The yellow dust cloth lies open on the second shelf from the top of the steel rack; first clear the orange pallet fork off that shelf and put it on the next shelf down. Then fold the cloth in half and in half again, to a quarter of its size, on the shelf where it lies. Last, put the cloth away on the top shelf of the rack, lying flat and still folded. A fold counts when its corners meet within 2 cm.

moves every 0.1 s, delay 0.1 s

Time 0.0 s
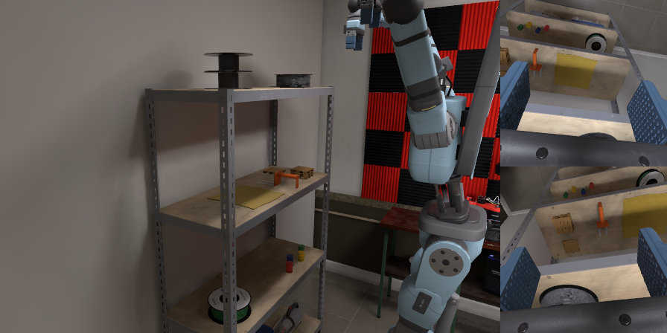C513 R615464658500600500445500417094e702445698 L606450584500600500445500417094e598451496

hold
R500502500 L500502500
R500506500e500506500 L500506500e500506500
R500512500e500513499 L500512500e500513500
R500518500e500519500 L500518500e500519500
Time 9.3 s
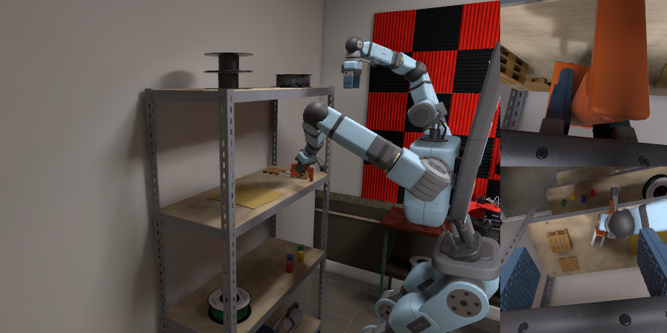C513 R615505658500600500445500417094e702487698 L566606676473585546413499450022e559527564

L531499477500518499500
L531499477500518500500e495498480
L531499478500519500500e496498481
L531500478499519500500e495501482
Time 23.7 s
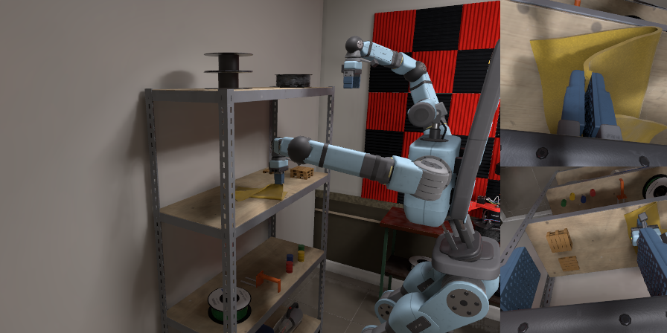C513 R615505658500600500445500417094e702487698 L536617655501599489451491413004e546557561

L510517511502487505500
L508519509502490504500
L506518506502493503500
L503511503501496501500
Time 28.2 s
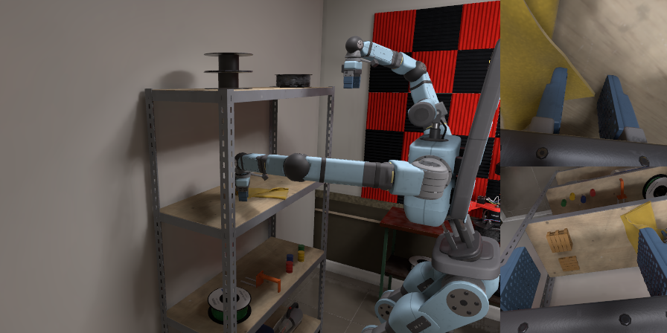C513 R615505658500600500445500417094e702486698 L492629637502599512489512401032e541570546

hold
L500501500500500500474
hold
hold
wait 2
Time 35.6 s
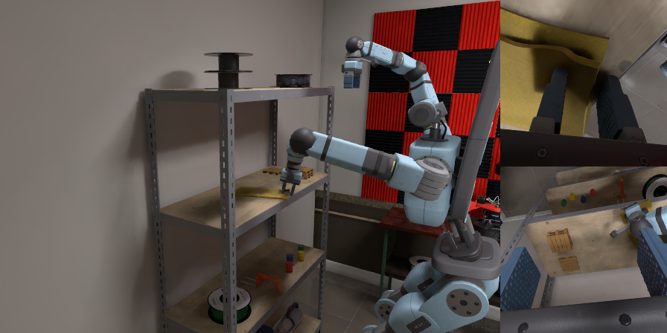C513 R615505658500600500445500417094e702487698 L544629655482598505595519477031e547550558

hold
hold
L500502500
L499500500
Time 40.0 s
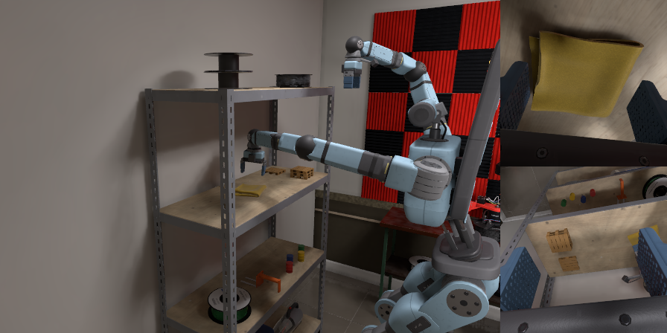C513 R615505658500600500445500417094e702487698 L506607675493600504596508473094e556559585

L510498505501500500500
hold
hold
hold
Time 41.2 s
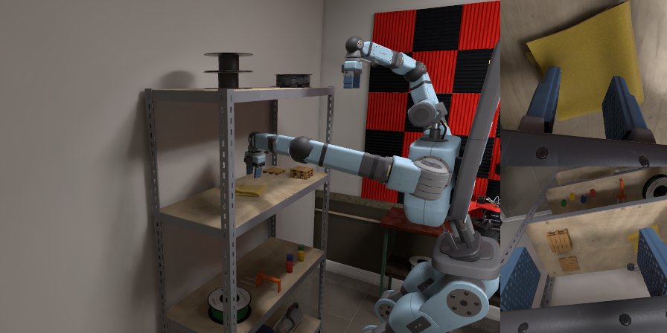C513 R615505658500600500445500417094e702487699 L503610666494598517561517423042e548560568

L493504486503524502500
L493504485503524502500
L493504486503525502500
L493503486503525502500
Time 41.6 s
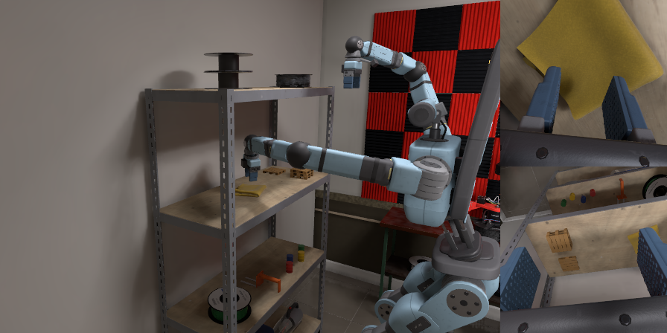C513 R615505658500600500445500417094e702487699 L500611660498597523528523407042e544563559

L494504485503524502500
L494505485503524502500e496505486
L493509486503524502500
L493512486503523502500
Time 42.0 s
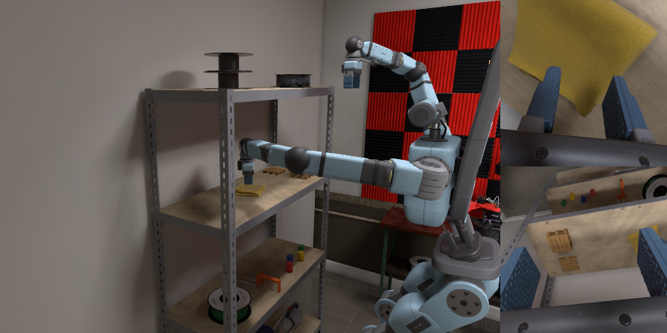C513 R615505658500600500445500417094e702487698 L497614653504596527491527404042e543567553

L495517489502518501500
L497519493501511501500
L499519497500505501500
L500516499500502500500
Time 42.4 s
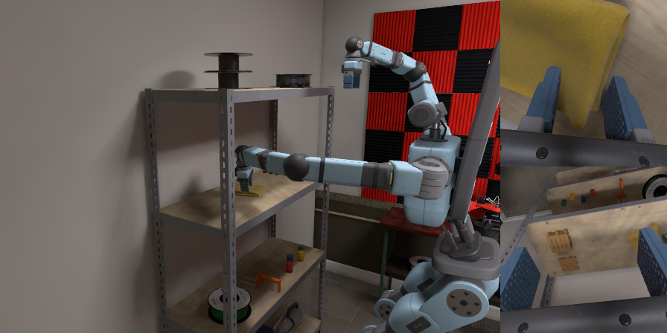C513 R615505658500600500445500417094e702487698 L496622650508596528472529408042e542572551

L500516500
L500515500
L500509500
L500503500
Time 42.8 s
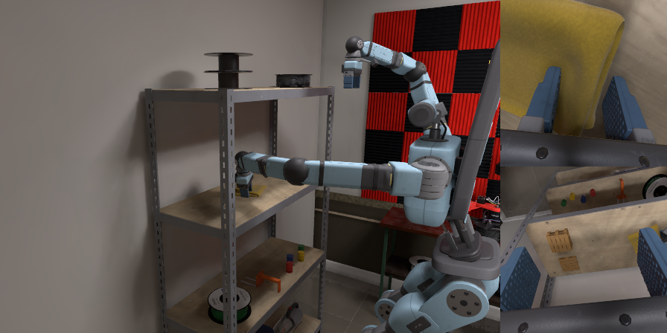C513 R615505658500600500445500417094e702487698 L496627650509596528472529409042e542575551

hold
hold
L500502501500500500465
L500502502
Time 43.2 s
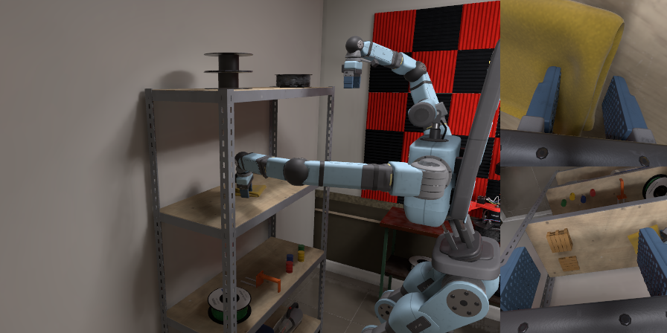C513 R615505658500600500445500417094e702487698 L496627650509596528472529409036e542575551

L501502502
L500500500
L499490499
L499476500
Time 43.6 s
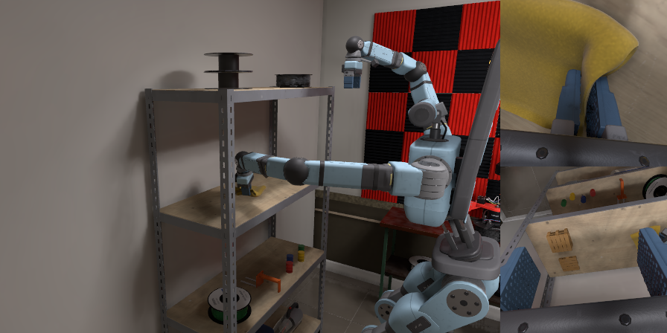C513 R615506658500600500445500417094e702487699 L496625650509596528472529409010e542574551

L500464500500499500497
L503457499500498500497
L508456495500494500497e501475489
L513460491500490500497e501474480
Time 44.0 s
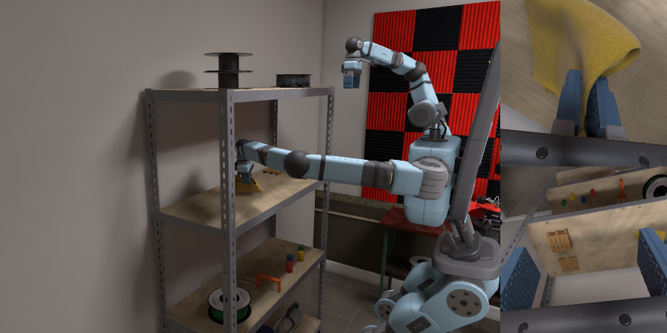C513 R615505658500600500445500417094e702487698 L497608650507596528476529407010e542565549

L517468488500486500497
L520475487500483500497
L521481486500482499497
L521484487500482499497
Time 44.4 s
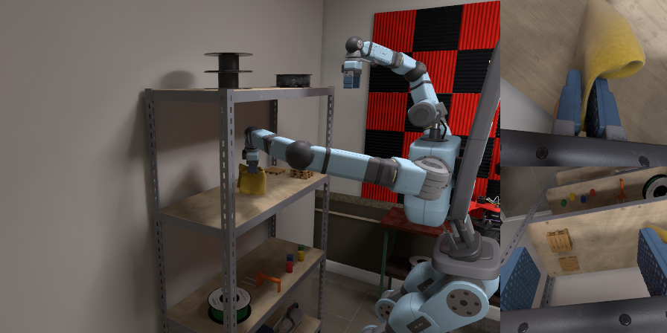C513 R615505658500600500445500417094e702487699 L506596644500596529499529404010e542557538

L519487488500483500500
L517489489500486500500
L510494493500492499500
L503498498500497499500
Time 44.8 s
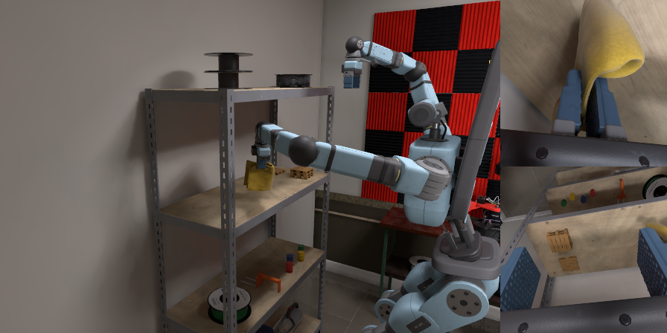C513 R615505658500600500445500417094e702487699 L513592640494596529517529406010e543552530

hold
hold
hold
hold
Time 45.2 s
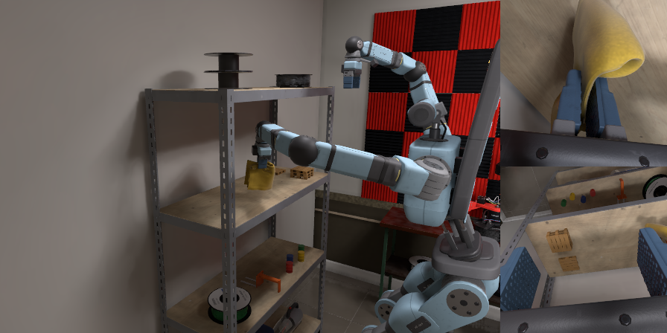C513 R615506658500600500445500417094e702487699 L513592640495596529518529406010e543552530

hold
L500500500500499500500
hold
hold
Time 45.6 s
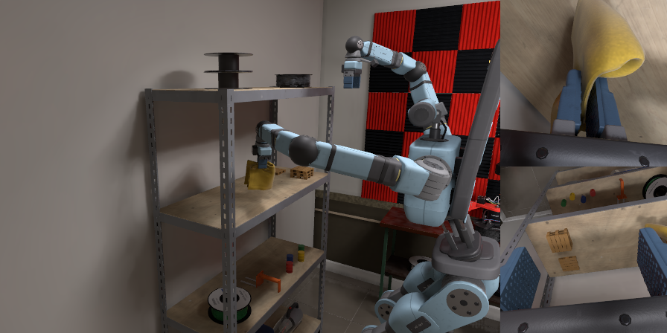C513 R615505658500600500445500417094e702487699 L513592640494596529518529406010e543552530

L500500500
hold
hold
hold
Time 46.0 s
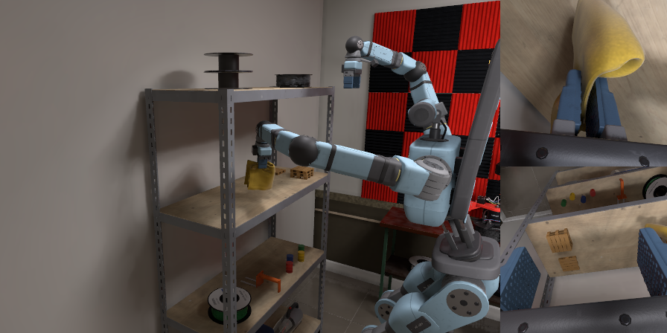C513 R615505658500600500445500417094e702487699 L513592640494596529518529406010e543552530

hold
hold
hold
hold
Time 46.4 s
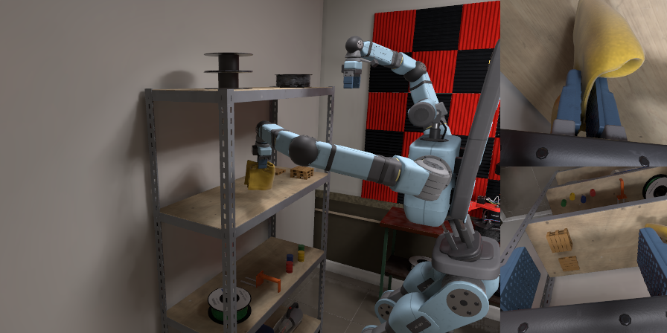C513 R615505658500600500445500417094e702487699 L513592640494596529518529406010e543552530

L510499494501497500500
L521498487501495500500e503493480
L530496480501494500500
L536495477502492500500
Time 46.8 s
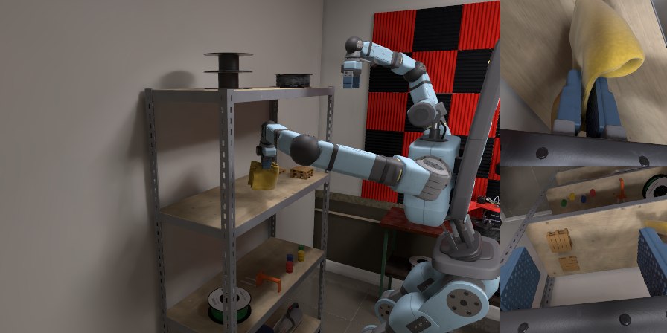C513 R615506658500600500445500417094e702487699 L521591635492595530523531408010e544550523

L539496475502491501500
L540496475502491500500
L540497475502492500500e508494472
L539496475502492500500e509493473
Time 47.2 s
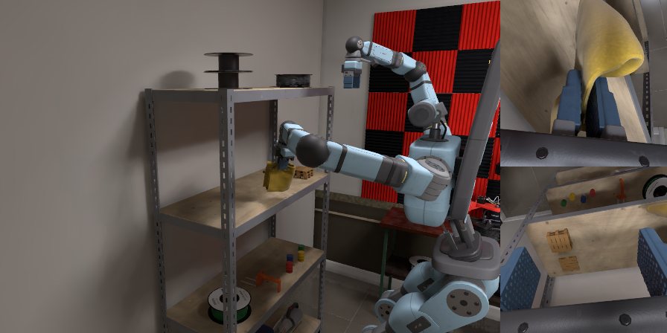C513 R615505658500600500445500417094e702487699 L538589624487594532534534413010e547548509

L539496476502492500500e509494475
L536496477502492500500
L529497481501493500500
L520498487500495500500
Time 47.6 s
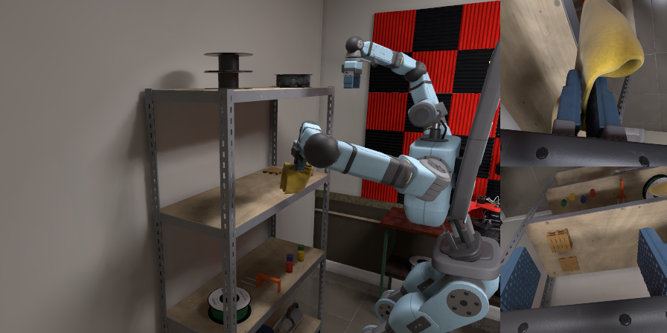C513 R615505658500600500445500417094e702487699 L554588614483593533543537418010e551547499

L511499494
hold
hold
hold
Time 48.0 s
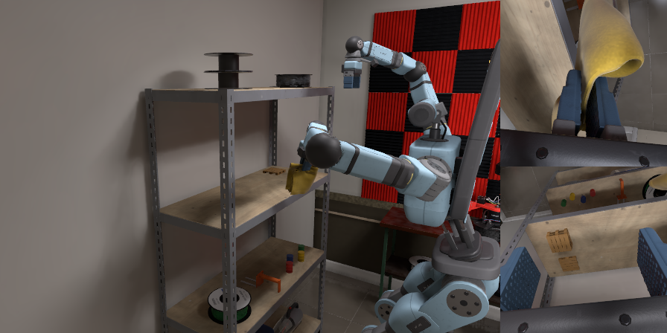C513 R615505658500600500445500417094e702487699 L557587612482593532545537418010e551546498

hold
hold
R500497500e501495499 L500496500e501496499
R500491500e501490499 L500491500501499500500e501490499
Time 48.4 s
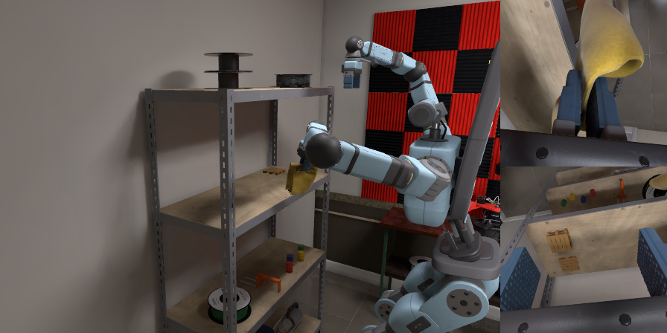C513 R615505658500600500445500417094e702486698 L557587612482593532545537418010e552546498

R500484500e500484500 L500485500e500484499
R501479500e500480500 L500480500e500480500
R501475500e499479499 L500475500e500478500
R500475500e499480499 L500474500e501478500
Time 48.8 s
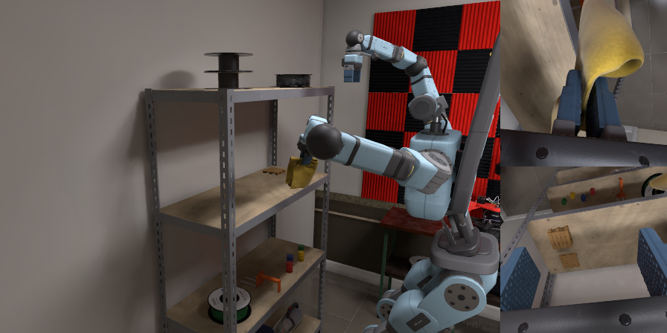C513 R615496658500600500445500417094e702478698 L557578612482593533545538419010e552537498

R500478500e499480499 L500477500e500479500
R500480500e500480500 L500480500e500480500
R500482500e500480500 L500482500e500481500
R500481500e500480500 L500481500e500481500
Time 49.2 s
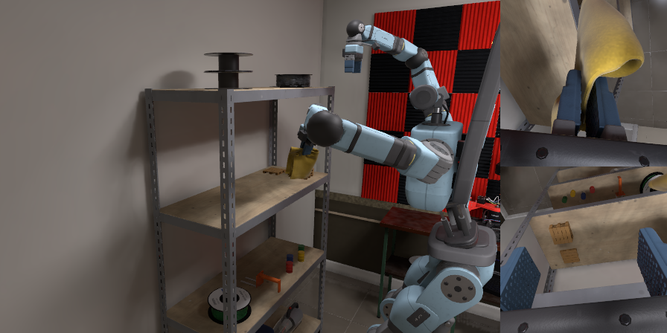C513 R615487658500600500445500417094e702469698 L557569612482593533545538419010e552528498

R500480500e500480500 L500480500e500480500
R500479500e500480500 L500479500e500479500
R500480500e500480500 L500480500e500480500
R500481500e500480500 L500480500e500480500
